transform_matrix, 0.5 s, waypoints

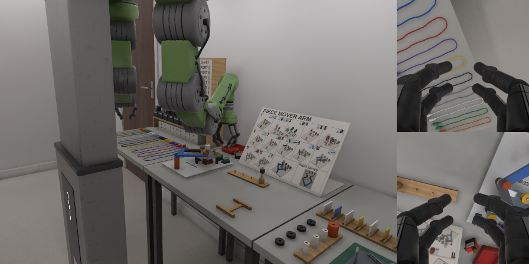R 456 30 141, 0 1 -100, -34 94 1, 31, tips 19 -24 147, 18 23 147, -18 23 146, -18 -23 147. L 236 550 195, 0 0 -100, -91 42 0, 30, tips 18 23 147, 18 -23 147, -18 -23 146, -18 23 147. Base. Camera -314 -778 480, 59 76 -25, 79 -61 2
right matrix: -0.940 -0.341 0.003 0.456 -0.341 0.940 0.010 0.030 -0.006 0.009 -1.000 0.141; gripper: 0.031; thumb: 0.019 -0.024 0.147; index: 0.018 0.023 0.147; middle: -0.018 0.023 0.146; ring: -0.018 -0.023 0.147
left matrix: -0.424 -0.906 -0.001 0.236 -0.906 0.424 0.000 0.550 0.000 0.001 -1.000 0.195; gripper: 0.030; thumb: 0.018 0.023 0.147; index: 0.018 -0.023 0.147; middle: -0.018 -0.023 0.146; ring: -0.018 0.023 0.147
base: 0.000 0.000 0.000

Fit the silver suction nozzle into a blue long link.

right matrix: -1.000 -0.018 -0.001 0.519 -0.018 1.000 0.005 -0.121 0.001 0.005 -1.000 0.138; index: 0.018 0.024 0.147; middle: -0.018 0.023 0.147
left matrix: -0.424 -0.906 -0.002 0.236 -0.906 0.424 0.001 0.550 0.000 0.002 -1.000 0.194; thumb: 0.018 0.023 0.146
